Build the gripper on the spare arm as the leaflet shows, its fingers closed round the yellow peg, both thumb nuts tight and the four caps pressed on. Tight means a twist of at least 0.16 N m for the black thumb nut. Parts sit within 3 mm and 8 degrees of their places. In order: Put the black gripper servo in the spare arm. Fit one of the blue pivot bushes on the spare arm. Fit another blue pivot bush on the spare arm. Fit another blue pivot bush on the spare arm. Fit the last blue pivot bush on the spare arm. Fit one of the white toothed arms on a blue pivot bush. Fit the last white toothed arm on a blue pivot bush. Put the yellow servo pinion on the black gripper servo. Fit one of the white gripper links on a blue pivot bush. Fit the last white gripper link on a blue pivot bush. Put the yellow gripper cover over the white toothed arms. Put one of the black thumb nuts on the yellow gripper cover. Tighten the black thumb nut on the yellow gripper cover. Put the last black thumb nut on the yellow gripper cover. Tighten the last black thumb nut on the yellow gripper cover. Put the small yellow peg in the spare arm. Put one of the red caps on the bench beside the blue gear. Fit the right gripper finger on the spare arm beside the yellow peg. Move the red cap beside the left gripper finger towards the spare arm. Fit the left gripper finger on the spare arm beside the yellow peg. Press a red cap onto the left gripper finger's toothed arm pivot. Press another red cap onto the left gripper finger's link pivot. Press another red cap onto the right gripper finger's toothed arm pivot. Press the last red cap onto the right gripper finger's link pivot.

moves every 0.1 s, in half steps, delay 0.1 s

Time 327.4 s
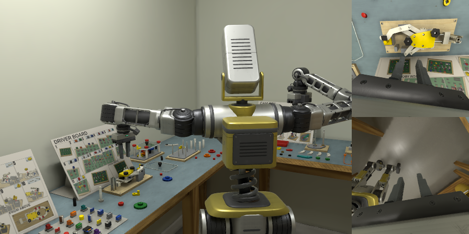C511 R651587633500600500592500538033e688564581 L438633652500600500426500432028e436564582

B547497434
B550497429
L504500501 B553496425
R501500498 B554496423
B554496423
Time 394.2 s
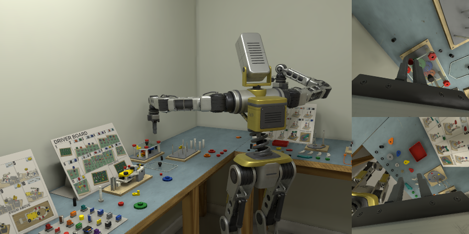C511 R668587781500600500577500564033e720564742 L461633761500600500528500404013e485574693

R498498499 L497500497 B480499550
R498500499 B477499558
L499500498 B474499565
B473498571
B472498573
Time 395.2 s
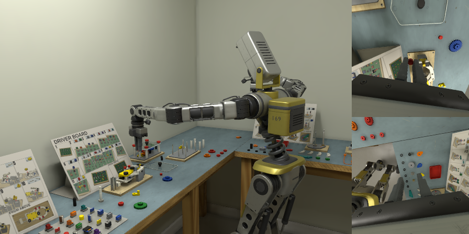C511 R625587772500600500539500592033e687564762 L449633660500600500569500428013e503574607

L501500502 B486500535
R501500502 B491500522
B497500510
R501500502 L499500504
R501502502
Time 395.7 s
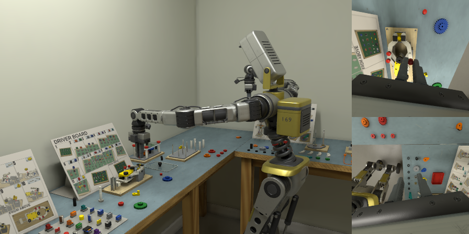C511 R617587768500600500530500595033e681564764 L453632639500600500576500435013e510574596

hold
hold
hold
hold
hold
L496508486500496500500
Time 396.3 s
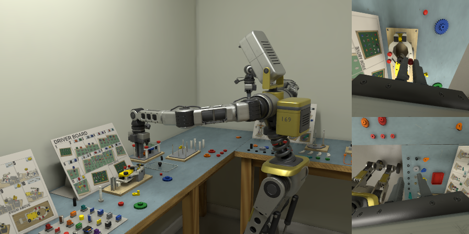C511 R617587768500600500530500595033e682564764 L452632640500600500576500434013e510574596

L491520473500494500500
L489538466500490500500
L491548466500486500500
L496542478500490500500
L498528491500494500500
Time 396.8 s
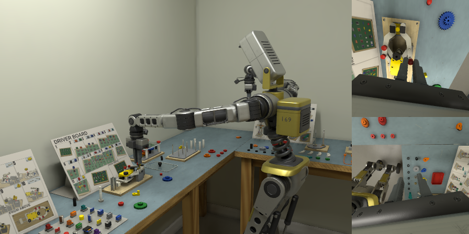C511 R617587768500600500530500595033e682564764 L450641633500600500581500441013e510578594

L500514500
hold
L500500500
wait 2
L498502501
L495506503
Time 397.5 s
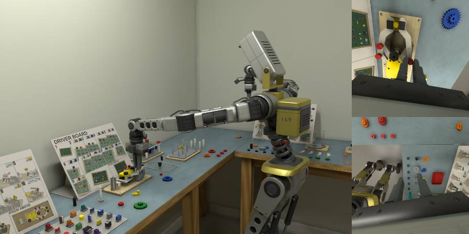C511 R617587768500600500530500595033e682564764 L450644632500600500582500443013e510579594

L497508503
L499508502
L499510502
L498510501
L500510500
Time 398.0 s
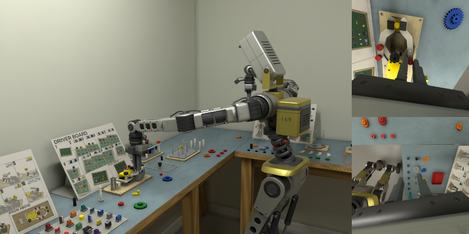C511 R617587768500600500530500595033e682564764 L450646633500600500582500443013e510580596

L501510498
hold
hold
hold
L502506499
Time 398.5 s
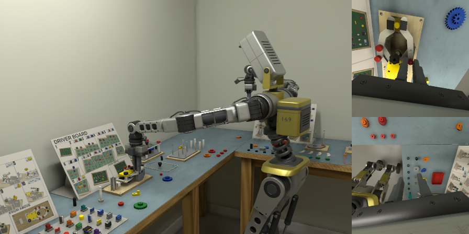C511 R617587768500600500530500595033e682564764 L450647633500600500582500443013e510580596

L503504497500500500514
L501502496500500500507
L499498498
hold
hold
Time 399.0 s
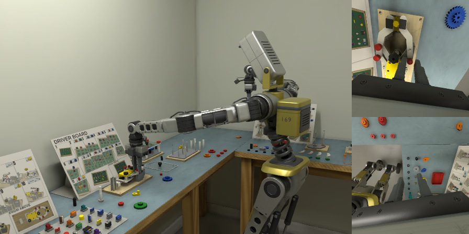C511 R617587768500600500530500595033e682564764 L450647633500600500582500443020e510580595

hold
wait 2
L501482502
L505466505500502500509
L525458524500508500500
L545460546500512500500
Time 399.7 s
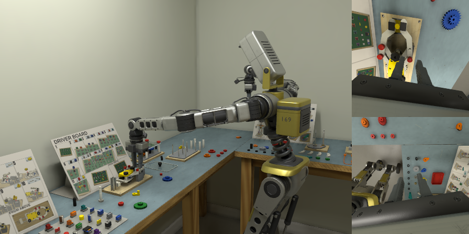C511 R617587768500600500530500595033e682564764 L452641635499600500580500440029e510578593

L558474560501516498500
L565490564499520498500
L568500567500522500500
L569510565500522500500
L563534557501520498500
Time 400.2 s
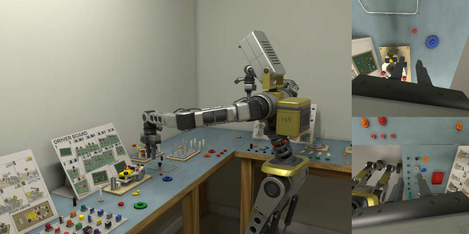C511 R617587768500600500530500595033e682564764 L471639654499600500566500425029e510577593

L551556548501518498500
L531566530501516498500
L515564514500512500500
L505550505500508500500
L499532502
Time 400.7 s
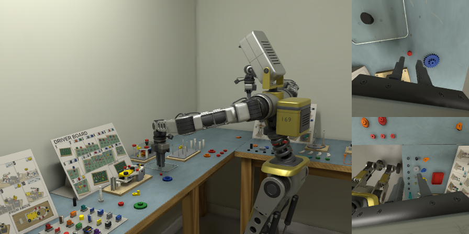C511 R617587768500600500530500595033e682564764 L478654660500600500557500418029e510584598

L498514499500502500500
hold
hold
L501510502
L503520503502500501500e499502504
